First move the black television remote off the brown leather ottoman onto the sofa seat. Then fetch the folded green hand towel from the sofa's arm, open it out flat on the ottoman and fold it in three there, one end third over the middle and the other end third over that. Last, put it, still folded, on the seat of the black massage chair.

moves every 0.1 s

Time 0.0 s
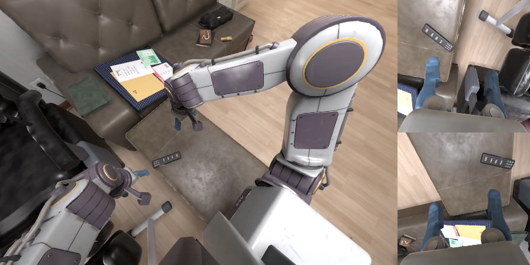C568 R486614308500600500435500424072e540532293 L448618251500600500435500424072e460530198

hold
B504498500
B514492500
B528484500
B540477500
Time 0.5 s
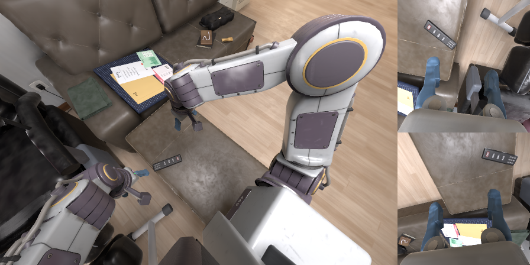C569 R489618313500600500432500426072e543536295 L448623258500600500432500426072e460534203

B549473500
B553471500
B552471500
B546474500
B536480500
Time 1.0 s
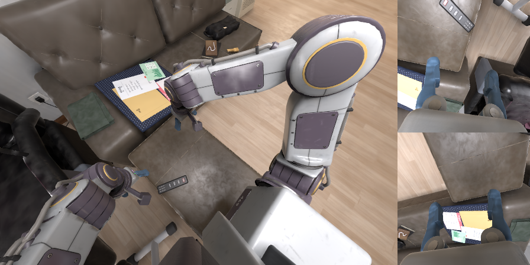C569 R486616308500600500432500426072e541535288 L446621252500600500433500426072e458533197

B523487500
B510495500
hold
hold
hold
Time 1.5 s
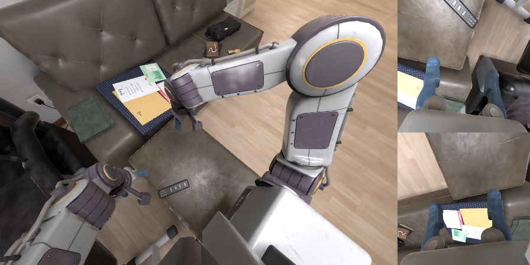C569 R488617307500600500433500426072e542534291 L448621251500600500433500425072e460532199

hold
hold
hold
R499506494500497500500 L494500494
R497512487500493500500 L487500488
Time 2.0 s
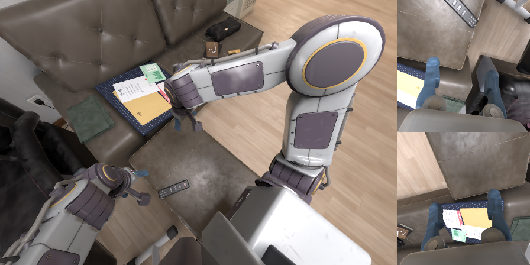C569 R488617306500600500434500425072e542535291 L448621250500600500433500425072e460532198

R495523475500487500500 L476501477
R492532465500482500500 L467501469
R491540457500478500500 L462502463
R490545451500475500500 L461501462
R489547449499473500500 L467501468
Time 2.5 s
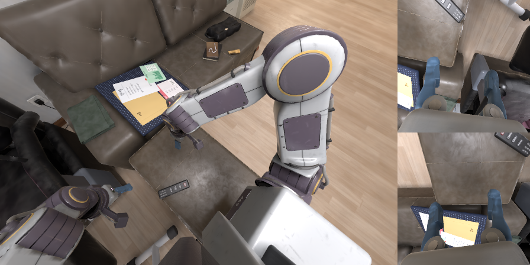C569 R485631292500600501456501410072e535537290 L435621238500600500433500425072e456532190

R489549447499473500500 L475501475
R489549447499473501500 L485501486
R490549447500473501500
R490549447500472501500
R489549447500472501500 L499500499
